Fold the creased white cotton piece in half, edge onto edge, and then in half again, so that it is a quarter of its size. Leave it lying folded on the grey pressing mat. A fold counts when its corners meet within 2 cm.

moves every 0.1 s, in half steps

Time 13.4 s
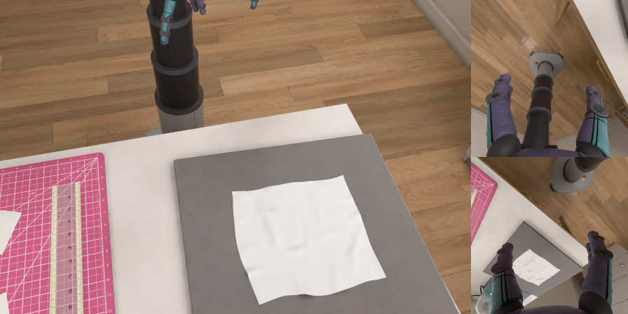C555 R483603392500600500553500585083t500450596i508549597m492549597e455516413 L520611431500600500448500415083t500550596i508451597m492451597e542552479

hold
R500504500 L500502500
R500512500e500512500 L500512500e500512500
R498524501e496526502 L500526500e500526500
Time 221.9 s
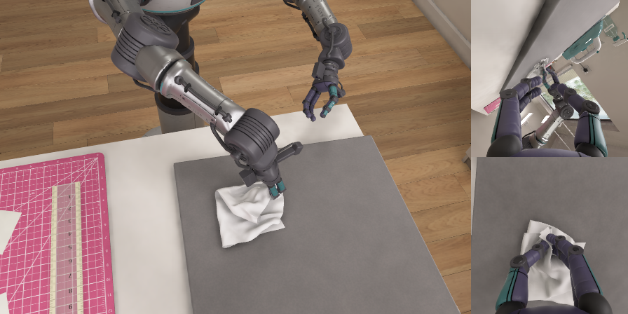C555 R523653342530595506548490413000t500495597i508502598m492504598e469602376 L547646383471529409561433459018t500515596i508486597m492486597e539629474

R501506506498490505500
R503504505499492503500
R502502504
R501500502500498500500
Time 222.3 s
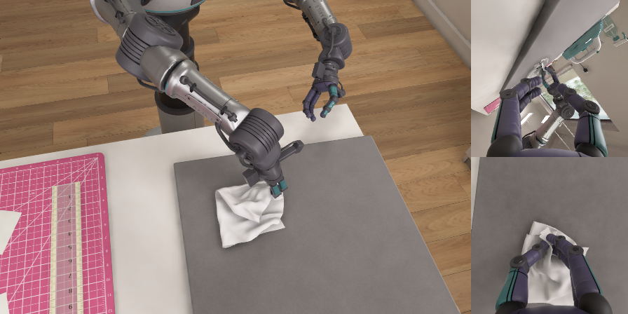C555 R524654343527596507553491416000t500495597i508502598m492504598e471603376 L547646383471529409561433459018t500515596i508486597m492486597e539629474

R498500501
hold
hold
hold
R499500503
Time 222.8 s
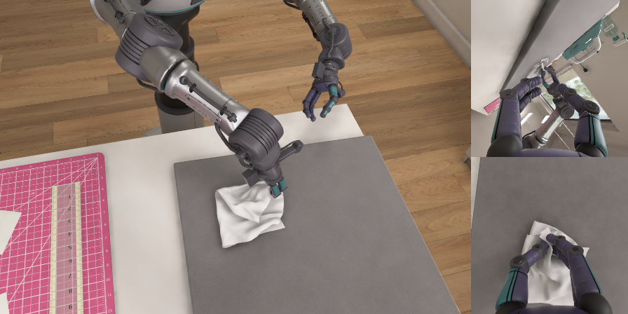C555 R523654343527596507554491416000t500495597i508502598m492504598e470603376 L547646383471529409561433459018t500515596i508486597m492486597e539629474

R498500505
R496500506
R497500508e489500494
R497502508
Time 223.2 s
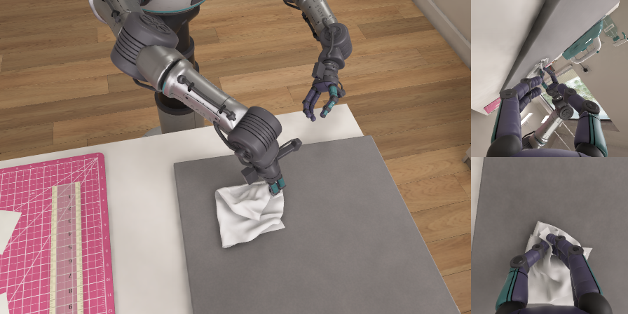C555 R523654345527596507554491416000t500495597i508502598m492504598e468602375 L547646383471529409561433459018t500515596i508486597m492486597e539629474

R496504506
R498506505
R497506504
hold
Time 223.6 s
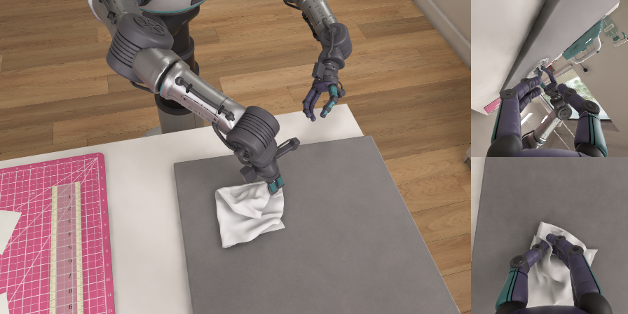C555 R522655346527596507554491416000t500495597i508502598m492504598e467602375 L547646383471529409561433459018t500515596i508486597m492486597e539629474

hold
hold
R499498503t500508496i500493496m500494497
R498498505t500500498i500502498m500502498
R498494505t500490499i500512499m500511499
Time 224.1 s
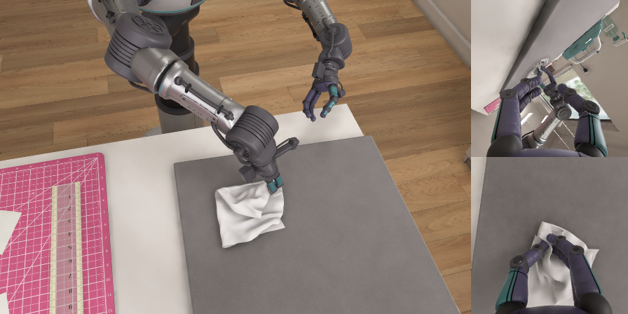C555 R522655346527596507554491416000t500495596i508502598m492504597e466602375 L547646383471529409561433459018t500515596i508486597m492486597e539629474

R498490505t500487499i500515499m500514499
R497488504t500488500i500514500m500512500
R498484501i500508500
R502482499
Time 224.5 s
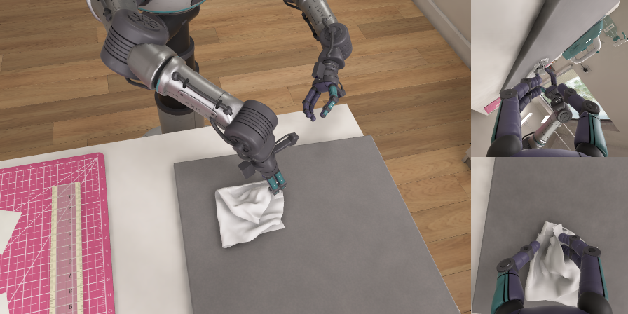C555 R522653347527596507553491416023t500482596i508517597m492517596e465600375 L547646383471529409561433459018t500515596i508486597m492486597e539629474

R504482498
R503486496500506500500
R502490495500512500500
R501490493500514500500
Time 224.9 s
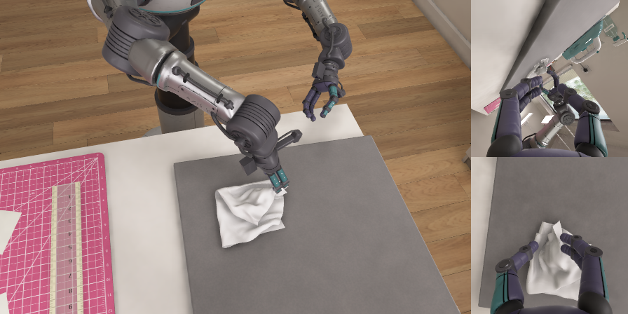C555 R522650346527596505550491414025t500481596i508518597m492518596e466599375 L547646383471529409561433459018t500515596i508486597m492486597e539629474

R503490492500516500500
R504492489502518499500
R505494487502520499500
R504496485500520500500
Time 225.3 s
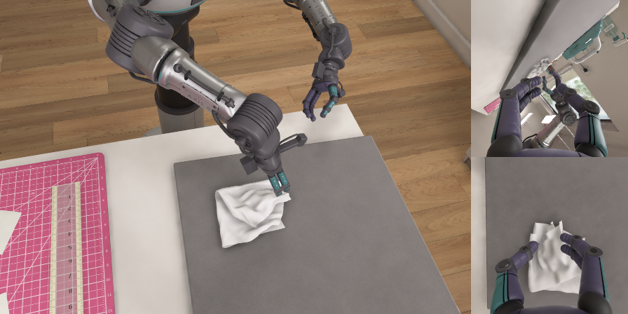C555 R523648344528596503537492408025t500481596i508518597m492518596e468599376 L547646383471529409561433459018t500515596i508486597m492486597e539629474

R506498484499522498500
R508500483501522497500
R508500483502522499500
R507504481500524500500
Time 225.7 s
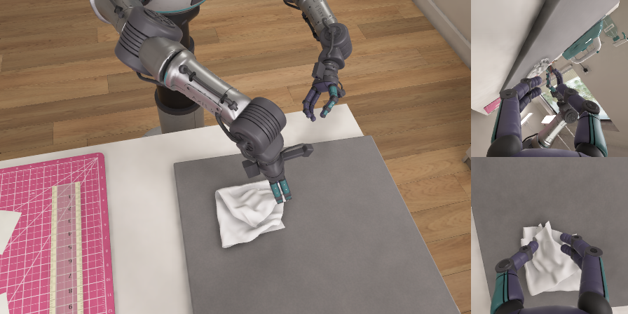C555 R525648340529596498521492403025t500481596i508518597m492518596e471601377 L547646383471529409561433459018t500515596i508486597m492486597e539629474

R506506484500522500500
R505508487501520497500
R506510489501520497500
R504512489500520500500
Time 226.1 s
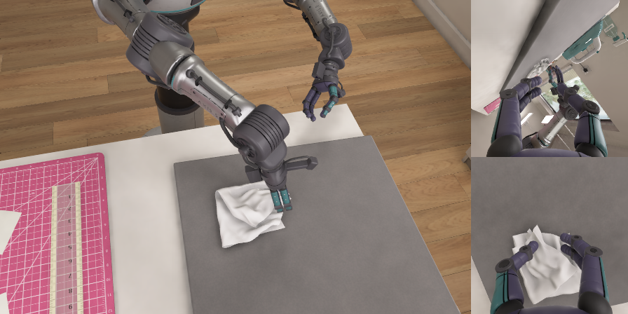C555 R526650336529595494505492400025t500481596i508518597m492518596e475604378 L547646383471529409561433459018t500515596i508486597m492486597e539629474

R503510492500518500500
R501510493500514500500
R500508496500512500500
R500504500
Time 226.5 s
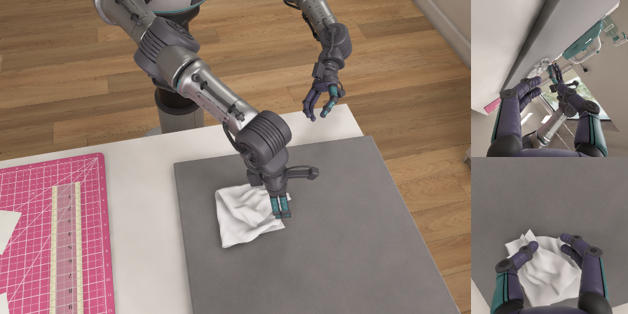C555 R527652335528595491493493401025t500481596i508518597m492518596e477607379 L547646383471529409561433459018t500515596i508486597m492486597e539629474

hold
R500500500
hold
hold
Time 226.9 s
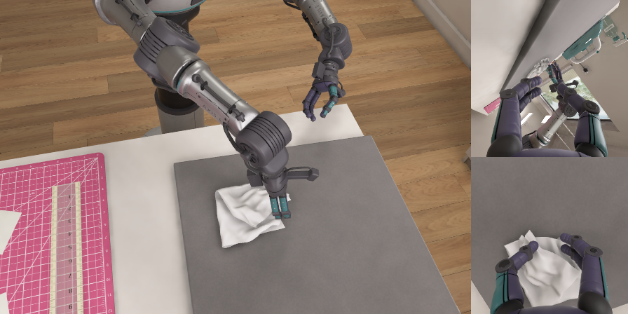C555 R527653335528595491492492401025t500481596i508518597m492518596e477607379 L547646383471529409561433459018t500515596i508486597m492486597e539629474

R499500498t500501500i500498500m500499500
R499500494
R499502489t500507498i500494498m500495499
R498504490499500498500t500502500i500499500m500498500e525536515
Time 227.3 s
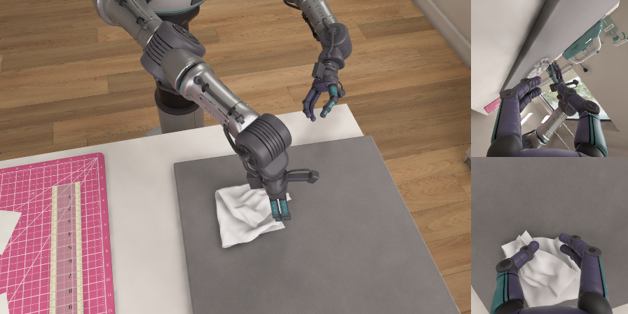C555 R527653333528595490492492401021t500483595i508515596m492517596e480611381 L547646383471529409561433459018t500515596i508486597m492486597e539629474

R496506495t500504499i500497499m500497499e510520507
R494508496t500509497i500493498m500493498
R496510495t500500501i500500501m500500501
R496512497499500498500t500496501i500503501
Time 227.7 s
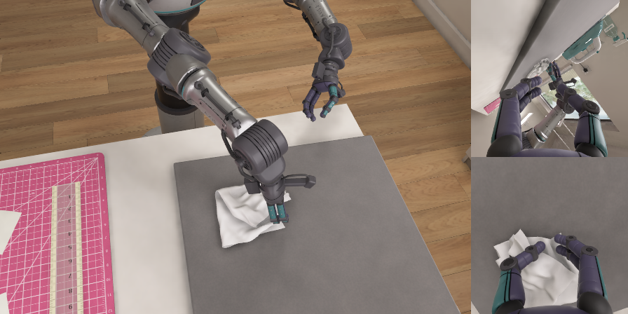C555 R526655332529595490492492401010t500490594i508511595m492512595e481614381 L547646383471529409561433459018t500515596i508486597m492486597e540629474

R497510499t500494502e489494492
R498510501e486488489
R498510501e484488490
R499508503
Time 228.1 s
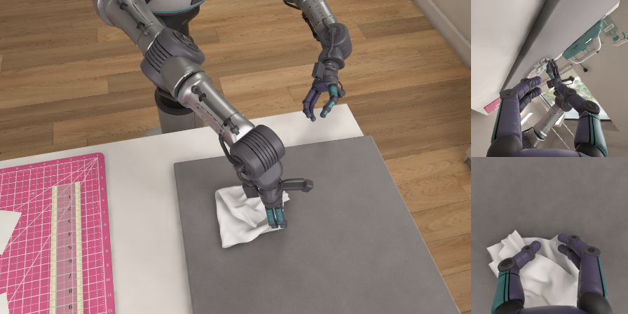C555 R525657332530595490492492401019t500484596i508515597m492515597e478612380 L547646383471529409561433459018t500515596i508486597m492486597e539629474

R498506505
R498504505
hold
hold
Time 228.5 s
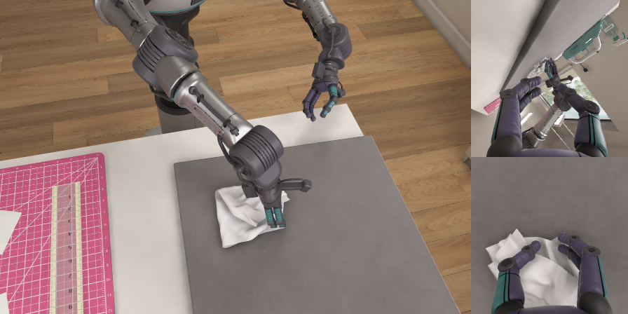C555 R525658333530595490492492401020t500484596i508515597m492515597e476610378 L547646383471529409561433459018t500515596i508486597m492486597e539629474

hold
R499500503t500503500i500497500m500496500
Rt500505500i500495500m500495500
Rm500495500
R498498501t500505500i500495500m500494500
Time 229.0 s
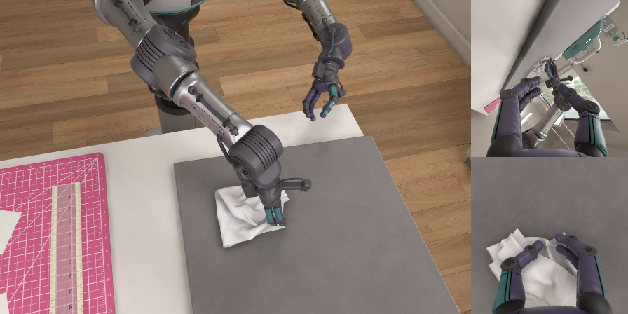C555 R525658333530595490492492401012t500488596i508512597m492512597e475609378 L547646383471529409561433459018t500515596i508486597m492486597e539629474

Rt500505500i500495500m500494500
Rt500505500i500495500m500494500
Rt500505500i500495500m500494499
Rt500505500i500495500m500494499
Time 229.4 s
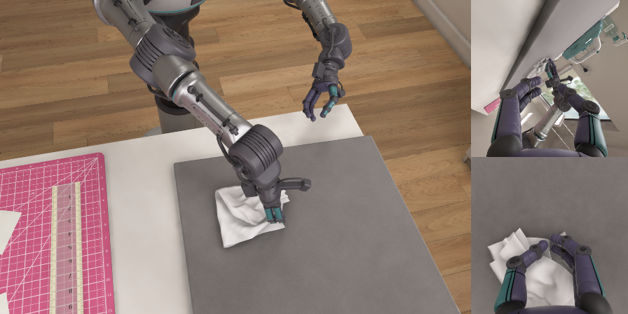C555 R525658333530595490492492401001t500494596i508506597m492505597e475609378 L547646383471529409561433459018t500515596i508486597m492486597e539629474

Rt500505500i500495500m500494500
Rt500505500i500495500m500495500
Rt500505500i500495500m500495500
Rt500503499i500498499m500497499
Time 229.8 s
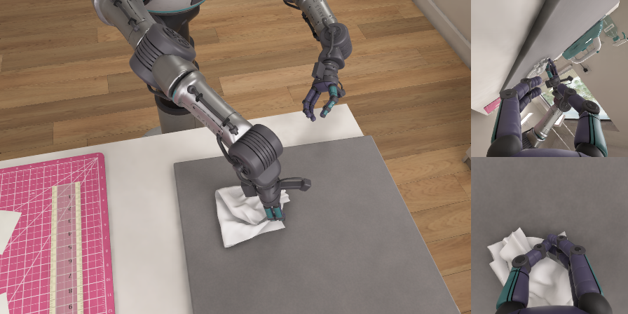C555 R525658333530595490492492401000t500497597i508502598m492502598e475609378 L547646383471529409561433459018t500515596i508486597m492486597e539629474

R500494500t500512493i500490495m500489495
R500488500t500521485i500482489m500481489
R500484500t500525479i500478485m500478484
R500484500t500521482i500481487m500481486
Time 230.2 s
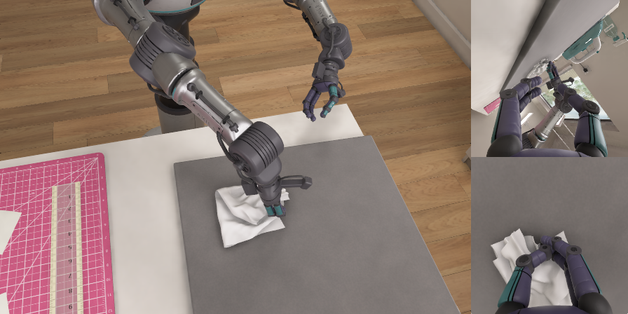C555 R525656333530595490492492401000t500508591i508493593m492491593e475608378 L547646383471529409561433459018t500515596i508486597m492486597e539629474

R500490500t500513488i500489492m500488491
Rt500506496i500494496m500494496
Rt500503499
Rt500502502i500493496m500493496
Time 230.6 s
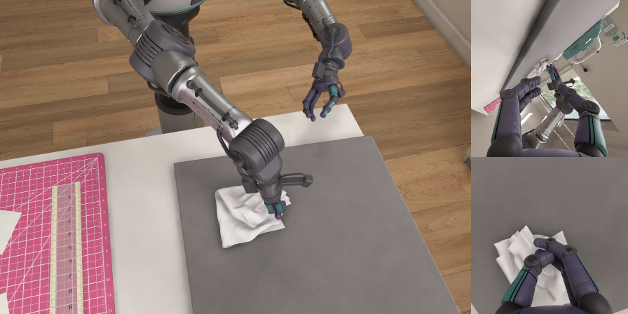C555 R525655333530595490492492401000t500518583i508489591m492488591e475607378 L547646383471529409561433459018t500515596i508486597m492486597e539629474

Ri500492495m500492495
Rt500480513i500512506m500513506
R498494501t500477512i500515506m500516506
R500488500t500471511i500522506m500523506
R500488500t500472507i500525503m500525503
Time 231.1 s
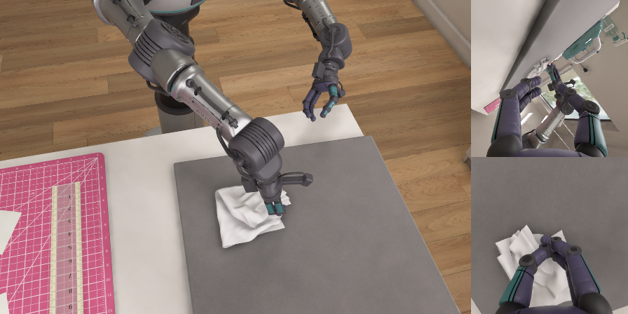C555 R525654333530595490492492401000t500505592i508498595m492498595e475607378 L547646383471529409561433459018t500515596i508486597m492486597e539629474

R500492500t500473504i500524502m500524502
hold
hold
hold
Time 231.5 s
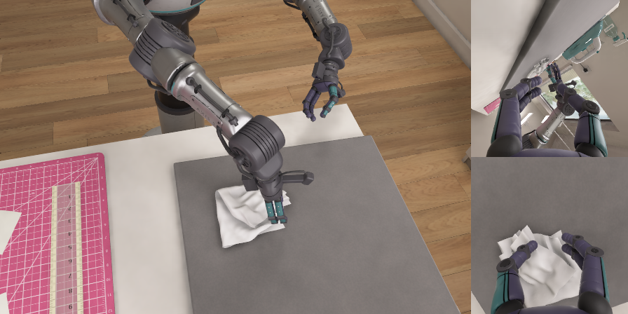C555 R525653333530595490492492401030t500479597i508520597m492520597e475607378 L547646383471529409561433459018t500515596i508486597m492486597e539629474

hold
hold
hold
R500500496496500500500
R500502491492500502500
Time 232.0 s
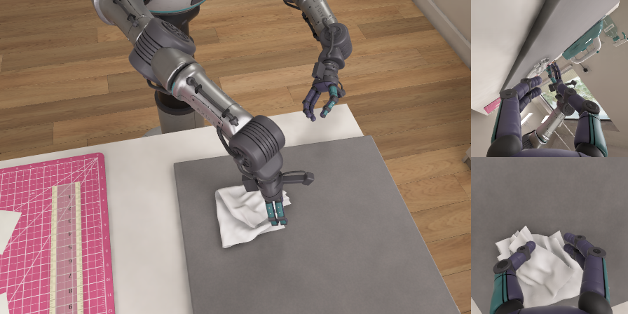C555 R525653332530595488492490401033t500478596i508522597m492522597e475607378 L547646383471529409561433459018t500515596i508486597m492486597e539629474

R500506491492500502500
R501508493492500502500
R500508496492500502500
R500510500492500502500
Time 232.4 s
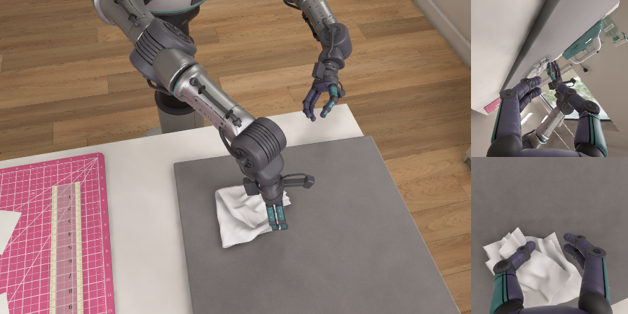C555 R525655331529594482492483402033t500478596i508522597m492522597e475607378 L547646383471529409561433459018t500515596i508486597m492486597e539629474

R502514504
R502516508
R501510513
R499504516
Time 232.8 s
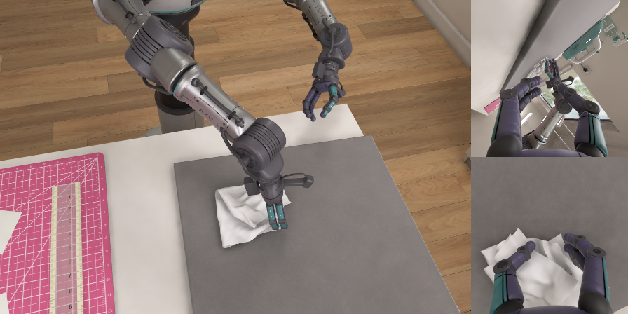C555 R526658333528594481493482402033t500478596i508522597m492522597e474605378 L547646383471529409561433459018t500515596i508486597m492486597e539629474

R499500516
R499500516501502502500
R499502512505502502500
R500504504510500502500t500499500
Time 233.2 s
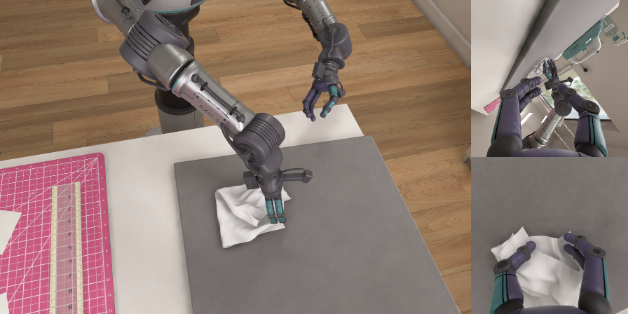C555 R525658335527595483492485402032t500478596i508522597m492522597e472603377 L547646383471529409561433459018t500515596i508486597m492486597e539629474

R501504502512500503500
R499506503512500503500
R498504501508500503500
hold
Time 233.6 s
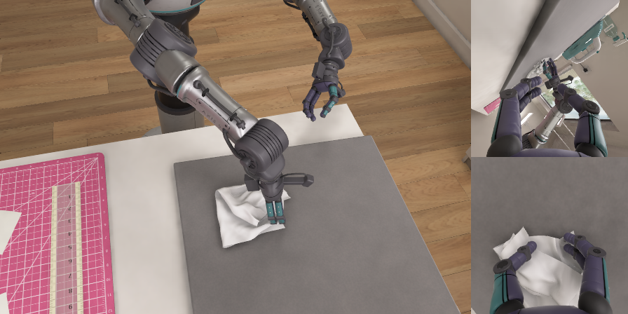C555 R525659336525596490492492401031t500479596i508522597m492522597e476607378 L547646383471529409561433459018t500515596i508486597m492486597e539629474

Rt500497501
hold
Rt500500501i500498500m500498500
R497502504t500504500i500495500m500495500
R496502506t500505500i500495500
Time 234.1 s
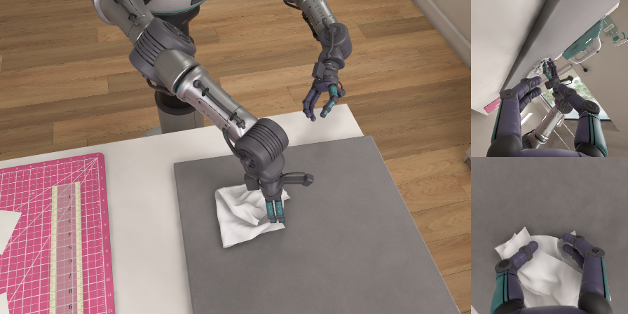C555 R525659336525596490492492401026t500482596i508519597m492519597e475607378 L547646383471529409561433459018t500515596i508486597m492486597e539629474

R495502504t500505500i500494500m500495500
R495502504t500505500i500494500m500495500
Rt500504500i500494500m500494500
Rt500504501i500494500
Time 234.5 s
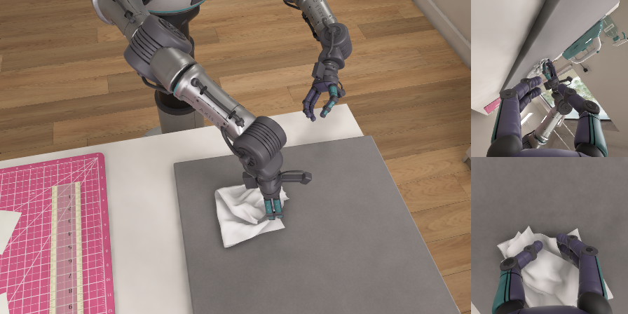C555 R525659337525596490492492401016t500487596i508513597m492517597e474605378 L547646383471529409561433459018t500515596i508486597m492486597e539629474

R497500499t500504500i500494499m500494499
Rt500505500i500494500m500493500
Rt500506500i500495500
Rt500505500i500495500m500494500
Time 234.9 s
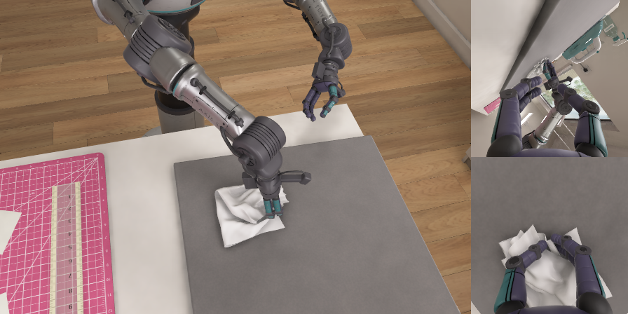C555 R524658337525596490492492401005t500493596i508507597m492512598e473605377 L547646383471529409561433459018t500515596i508486597m492486597e539629474

Rt500505500i500494500m500493500
Rt500505500i500494500m500493499
Rt500505500i500494500m500493499
Rt500506499i500494499m500492499
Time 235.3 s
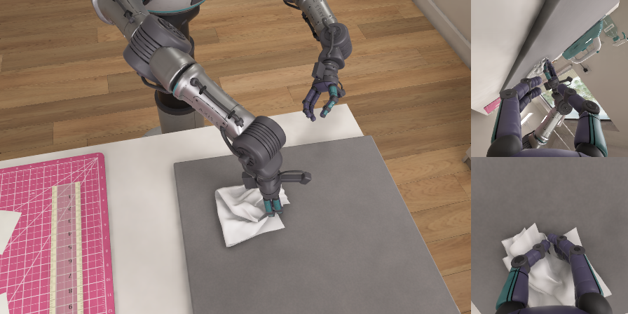C555 R524658337525596490492492401000t500496597i508503598m492508598e473605377 L547646383471529409561433459018t500515596i508486597m492486597e539629474

Rt500506499
Rt500503498i500495498m500496499
Rt500510494i500490495m500491496
Rt500516490i500485492m500487493
Rt500520488i500482490m500484492
R501502502
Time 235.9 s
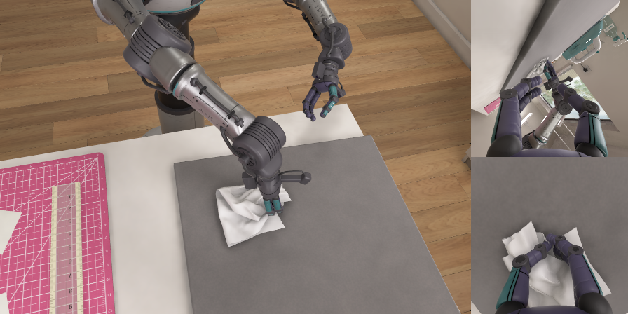C555 R524658337525596490492492401000t500498596i508501598m492506597e473605377 L547646383471529409561433459018t500515596i508486597m492486597e539629474

hold
Rt500517489
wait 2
R500500500
R499498498
R499496498
R497494499
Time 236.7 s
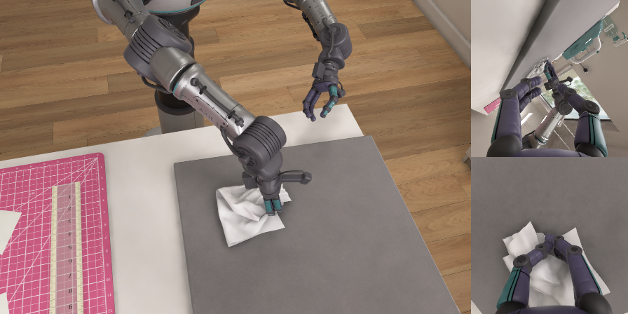C555 R524658337525596490492492401000t500499596i508500598m492506597e474605377 L547646383471529409561433459018t500515596i508486597m492486597e539629474

R497490499
R496486497
R494484496
R494484496
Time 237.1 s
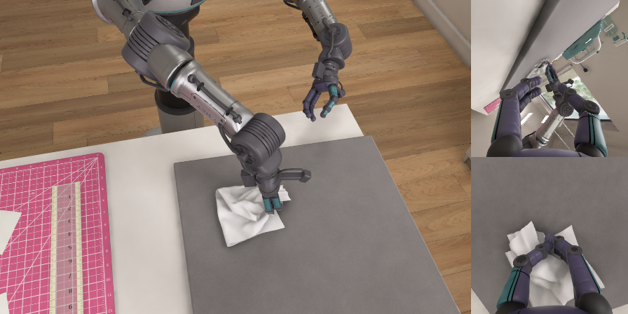C555 R523655336525596490492492401000t500499596i508500598m492506597e473603377 L547646383471529409561433459018t500515596i508486597m492486597e539629474

R494486496
R494486496
hold
hold
